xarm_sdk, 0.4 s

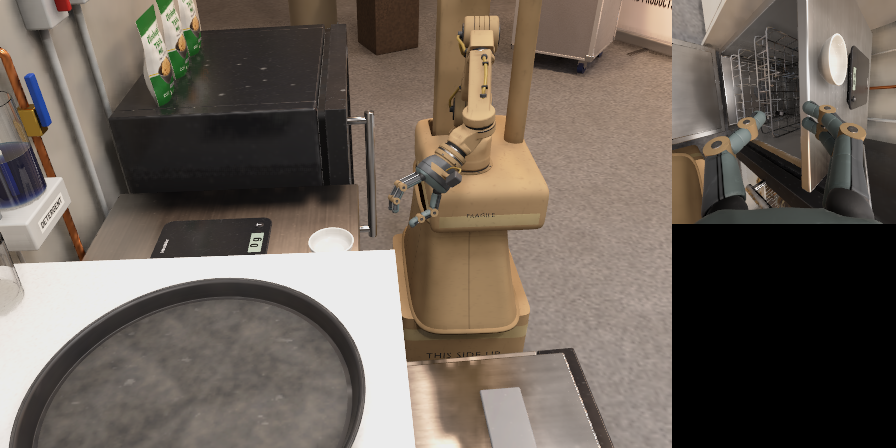R 430 -188 751, 41 -65 -64, 0 -70 71, 37, tips 0 -26 122, 10 25 123, -10 25 123. Camera 1398 -267 1413, -82 -5 -57, -2 100 -6
arm.set_servo_cartesian([430.2, -188.2, 750.5, 131.9, -16.8, 17.5])
arm.set_gripper_position(297)
arm.move_thumb(0.0, -26.3, 122.1)
arm.move_index(9.7, 25.1, 122.9)
arm.move_middle(-9.7, 25.1, 122.9)

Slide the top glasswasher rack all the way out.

arm.set_servo_cartesian([430.6, -188.2, 713.8, 131.9, -16.8, 17.5])
arm.set_gripper_position(303)
arm.move_index(9.7, 25.1, 123.2)
arm.move_middle(-9.7, 25.1, 123.2)
